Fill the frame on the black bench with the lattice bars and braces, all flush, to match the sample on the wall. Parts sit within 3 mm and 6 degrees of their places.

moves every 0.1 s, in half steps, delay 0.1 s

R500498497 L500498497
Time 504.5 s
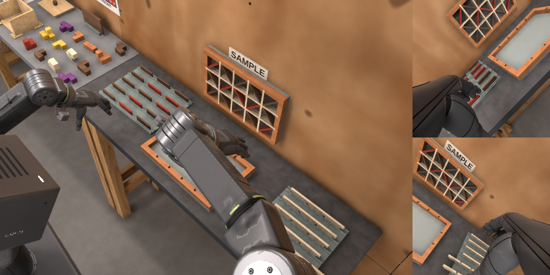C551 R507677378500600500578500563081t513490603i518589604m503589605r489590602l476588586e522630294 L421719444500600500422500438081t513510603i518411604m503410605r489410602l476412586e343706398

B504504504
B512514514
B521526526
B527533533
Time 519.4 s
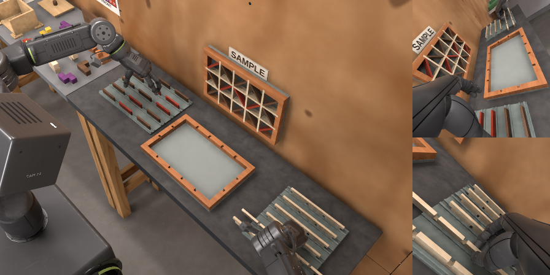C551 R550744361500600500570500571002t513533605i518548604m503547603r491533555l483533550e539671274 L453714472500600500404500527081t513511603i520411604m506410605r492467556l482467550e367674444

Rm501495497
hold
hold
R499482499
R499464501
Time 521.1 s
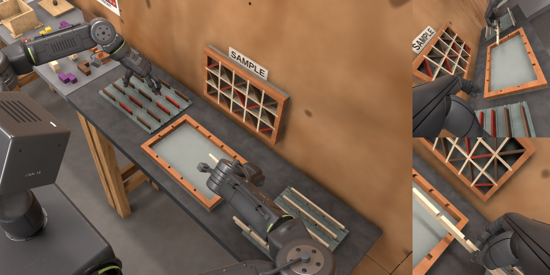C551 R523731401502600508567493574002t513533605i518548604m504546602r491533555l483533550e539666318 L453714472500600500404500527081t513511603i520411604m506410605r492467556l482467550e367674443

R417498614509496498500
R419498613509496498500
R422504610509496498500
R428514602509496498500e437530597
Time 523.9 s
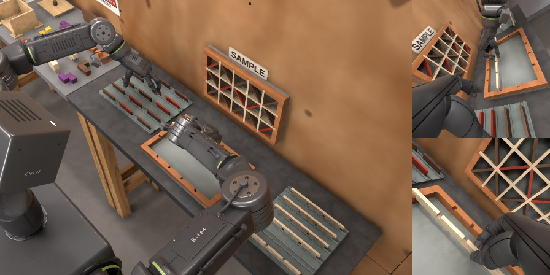C551 R500738434499600504563498578002t514533605i518548604m504546602r491533555l483533550e521673349 L453714472500600500404500527081t513511603i520411604m506410605r492467556l482467550e367674443

hold
R496502504
R496502501
R497504500501500501500
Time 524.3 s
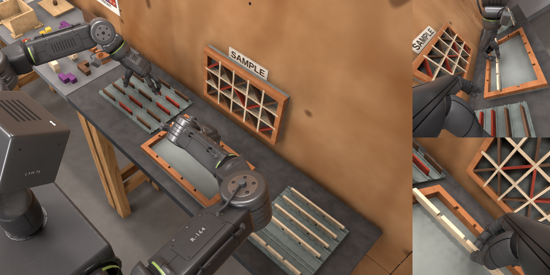C551 R500739435499600504563498578002t513533605i518548604m504546602r491533555l483533550e520673350 L453714472500600500404500527081t513511603i520411604m506410605r492467556l482467550e367674443

R499508496503500503500
R500510494
R500510494504500502500
R500510494504500502500
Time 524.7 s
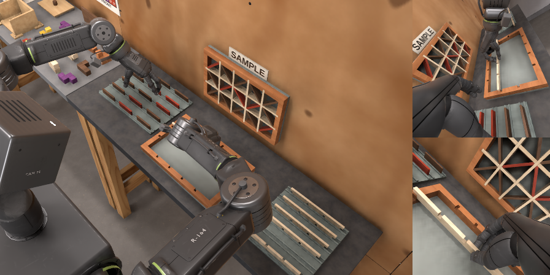C551 R499740435498600505563498578002t513532605i518548604m504546602r491533555l483533550e520674350 L453714472500600500404500527081t513511603i520411604m506410605r492467556l482467550e367674443

R500508494
R500506492
R498502491
R496502490
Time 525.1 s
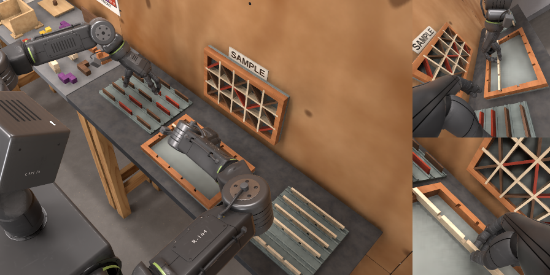C551 R499741435497600506563497578002t513533605i518548604m504546602r491533555l483533550e521676349 L453714472500600500404500527081t513511603i520411604m506410605r492467556l482467550e367674443

R493502490
R495502491499500501500
R496500493496498504500
R497502494494498508500i499494498
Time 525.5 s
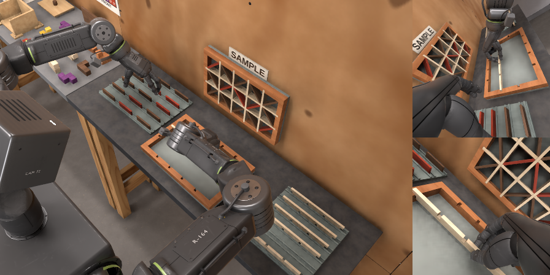C551 R499741434497600506563497578002t514534605i518549604m504547602r491533555l483533550e521676349 L453714472500600500404500527081t513511603i520411604m506410605r492467556l482467550e367674443

R500504497488500513500t500507498m500496498
R503506500485500516500e493500507
R504508502483500518500t500506498m500495498
R506508500485500516500
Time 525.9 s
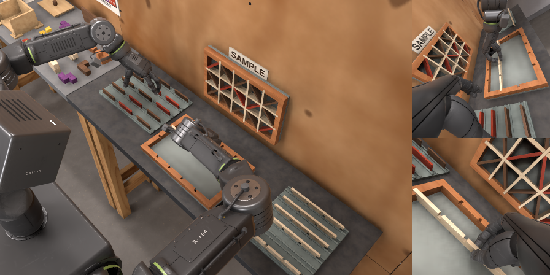C551 R499742434490600499563507578002t514534605i518549604m504548602r491533555l483533550e521676349 L453714472500600500404500527081t513511603i520411604m506410605r492467556l482467550e367674443

hold
hold
hold
R500500497
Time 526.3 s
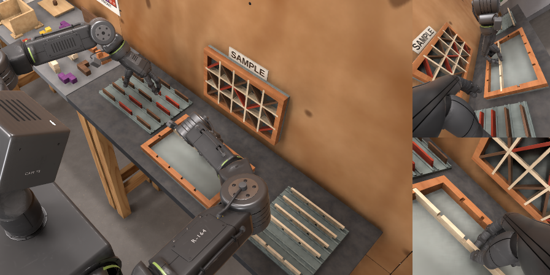C551 R499743434484599494562514577002t514533605i517548604m503546602r491533555l483533550e520676350 L453714472500600500404500527081t513511603i520411604m506410605r492467556l482467550e367674443

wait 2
Rt500504499i500497499m500498499
R502498496t500501500i500501500m500501500
R502496496t500499500
R502492496t500499500i500502500m500502500
R500478494t500498500i500502500m500502500
R505462488t500497499i500503500m500503500
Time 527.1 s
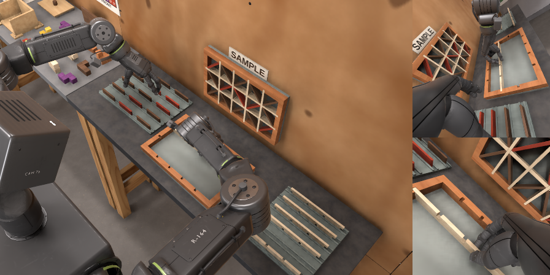C551 R500743434484599494562514577005t514531605i518550604m503548602r491533555l483533550e520676350 L453714472500600500404500527081t513511603i520411604m506410605r492467556l482467550e367674443

R519456461500502497500t500496499i500503500
R536458430t499494500i501502501m501503502
R554470401500504494500t499495500i502501501m501503503e563466417
R563480384500504494500e568470399
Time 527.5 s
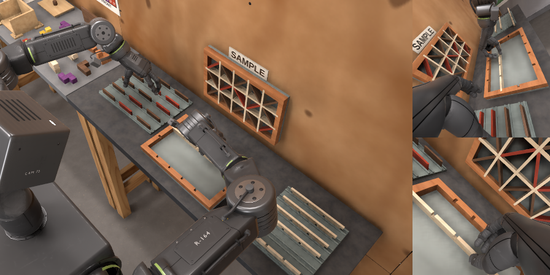C551 R502737430486599494563514577012t513527604i518553605m504551602r491533555l483533550e524673346 L453714472500600500404500527081t513511603i520411604m506410605r492467556l482467550e367674443

R566490376502504493500i501500500m501501501e563476393
R565494375500504494500e557486387
R563498376500504494500e549488384
R565498378500506494500m500501501e542494379
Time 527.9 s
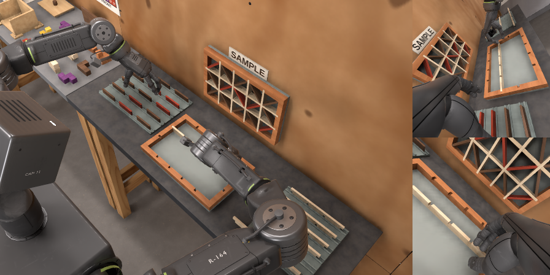C551 R513735411489599496565510576016t513524604i519553605m505553605r491533555l483533550e535668329 L453714472500600500404500527081t513511603i520411604m506410605r492467556l482467550e367674443

R566500376500504494500e534494376
R565500375502504493500e526496370
R565500372502504493500
R565500372500506492500
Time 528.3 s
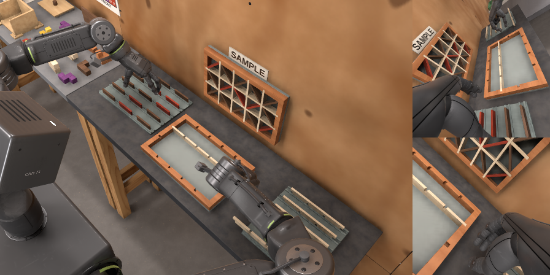C551 R523734392492600498567507574017t513524604i519553605m505554606r491533555l483533550e541667309 L453714472500600500404500527081t513511603i520411604m506410605r492467556l482467550e367674443

R568498372
R568500375499504493500
R565504378500504494500e477510360
R556512386500504494500
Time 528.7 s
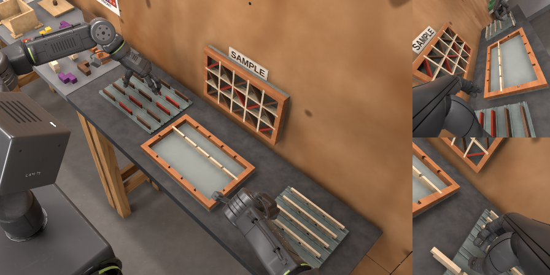C551 R536734370497600499569503572017t513524604i519553605m505554606r491533555l483533550e541669280 L453714472500600500404500527081t513511603i520411604m506410605r492467556l482467550e367674443

R543520410500504494500
R529528436
R516524464
R508514482
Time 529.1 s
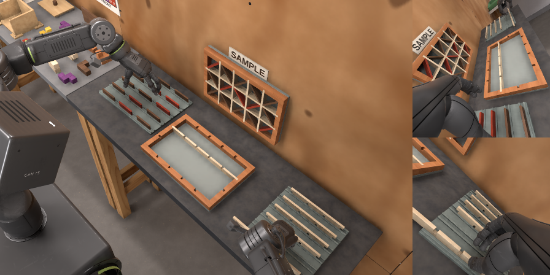C551 R543738356500600500570501571017t513524604i519553605m505554606r491533555l483533550e537672267 L453714472500600500404500527081t513511603i520411604m506410605r492467556l482467550e367674444

hold
hold
hold
hold
hold
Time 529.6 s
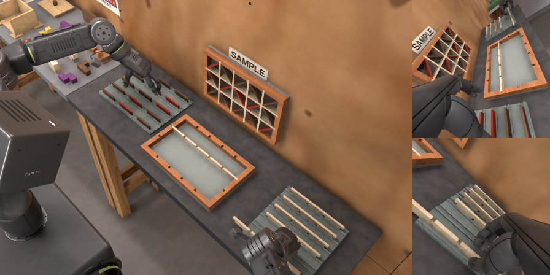C551 R544739355500600499571501571017t513524604i519553605m505554606r491533555l483533550e537672266 L453714472500600500404500527081t513511603i520411604m506410605r492467556l482467550e367674444

R499498501
hold
hold
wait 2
R499510499
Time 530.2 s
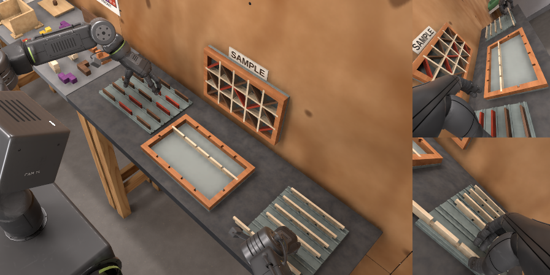C551 R544739355500600499571501571017t513524604i519553605m505554606r491533555l483533550e537672266 L453714472500600500404500527081t513511603i520411604m506410605r492467556l482467550e367674444

R497520500501500499500
R497528500
R500528500503500500500
R499520499
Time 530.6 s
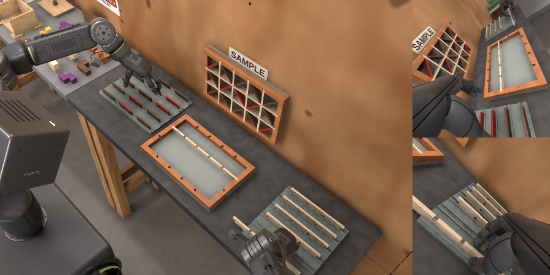C551 R544742355500600500571500571017t513524604i519553605m505554606r491533555l483533550e537673267 L453714472500600500404500527081t513511603i520411604m506410605r492467556l482467550e367674444

hold
hold
hold
hold
Rt500507500i499495499m499495498
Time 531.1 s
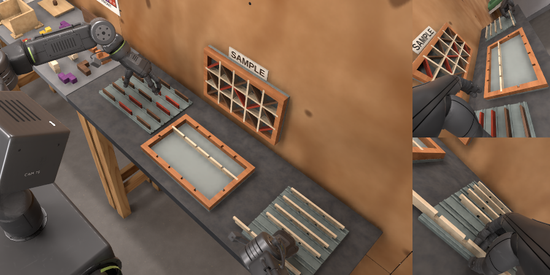C551 R544744355500600500571500571017t513524604i519553605m505554606r491533555l483533550e537674267 L453714472500600500404500527081t513511603i520411604m506410605r492467556l482467550e367674444

Rm499494498
Rt501508499i499495498m499494497
Rt501509498i499495498m499494497
Rt501509498i499495499m500495498
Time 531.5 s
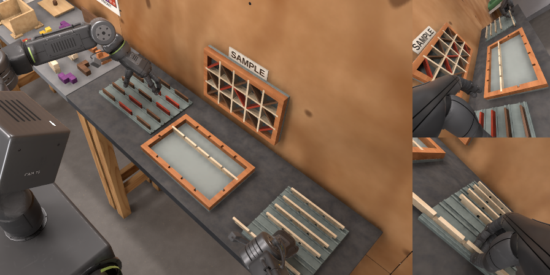C551 R544744355500600500571500571005t513531604i518548604m504548603r491533555l483533550e537674267 L453714472500600500404500527081t513511603i520411604m506410605r492467556l482467550e367674444

Rt501510497i499496499m500495498
Rt501512496i499496499m500495497
Rt501512496i499494498
Ri500494498
Rm501495497
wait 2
R499482499
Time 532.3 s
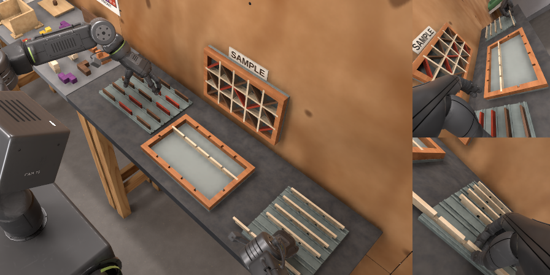C551 R544744355500600500571500571002t513533604i518547604m504547602r491533555l483533550e537674267 L453714472500600500404500527081t513511603i520411604m506410605r492467556l482467550e367674444

R496462501
R486438515
R471426534501498499500e510468526
R450438561
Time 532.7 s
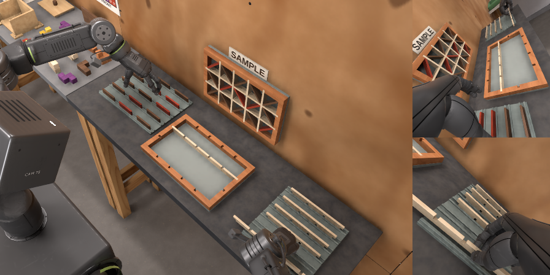C551 R543738356500600501571500571002t513533604i518547604m504547602r491533555l483533550e537671268 L453714472500600500404500527081t513511603i520411604m506410605r492467556l482467550e367674444

R433458587504496499500
R421480603e530482629
R416490610506496500500e522486641
R415494611506496500500e513486647
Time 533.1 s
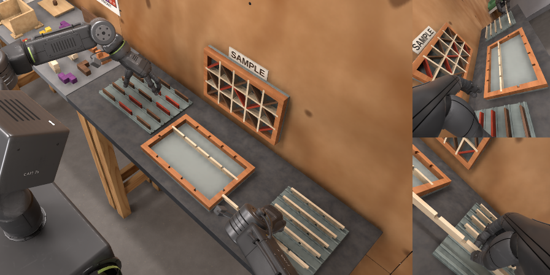C551 R533731370500600502569498572002t513533604i518547604m504547602r491533555l483533550e542668286 L453714472500600500404500527081t513511603i520411604m506410605r492467556l482467550e367674444

R416494610506494500500
R416496610506494500500
R417496612506494500500e481500641
R415498611506496500500e467486645
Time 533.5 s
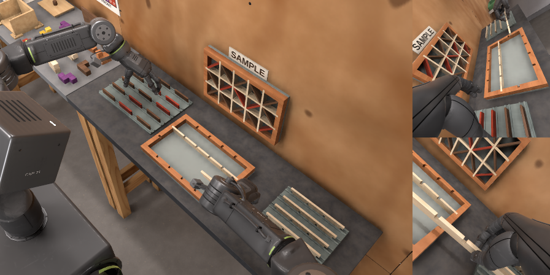C551 R521730386500600504568497574002t513533604i518547604m504547602r491533555l483533550e542666303 L453714472500600500404500527081t513511603i520411604m506410605r492467556l482467550e367674443

R413496613506496500500e454476643
R412498611507496499500e441464638
R412500611507494499500e435476628
R416504607e431494618
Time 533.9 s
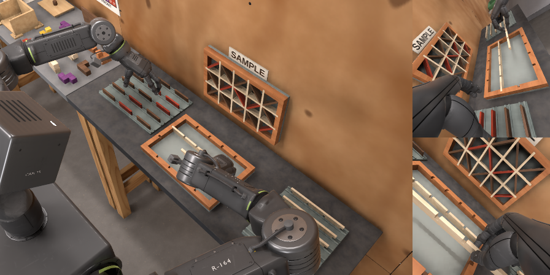C551 R507730405500600506566495575002t513533604i518547604m504547601r491533555l483533550e535663327 L453714472500600500404500527081t513511603i520411604m506410605r492467556l482467550e367674443

R422512599506494500500e435516601
R441524577
R459532553
R479526527
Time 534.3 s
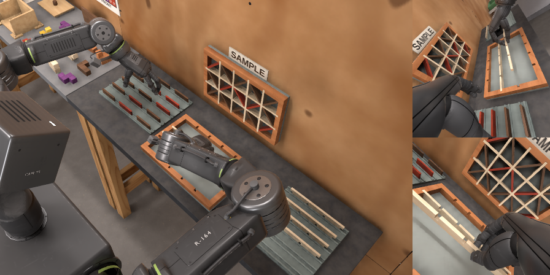C551 R493733423500600509564493577002t513533604i518547604m504547601r491533555l483533550e523665346 L453714472500600500404500527081t513511603i520411604m506410605r492467556l482467550e367674444

hold
hold
R500500497
R500500497501500499500
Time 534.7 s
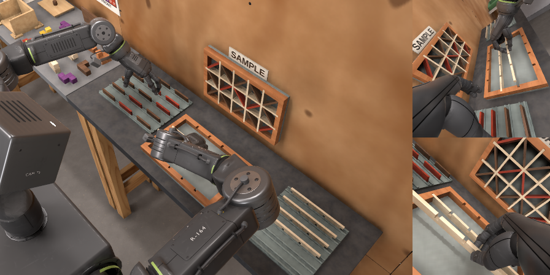C551 R491736425500600509564493577002t513533604i518547604m504547601r491533555l483533550e522667348 L453714472500600500404500527081t513511603i520411604m506410605r492467556l482467550e367674444

hold
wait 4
R502498496
hold
hold
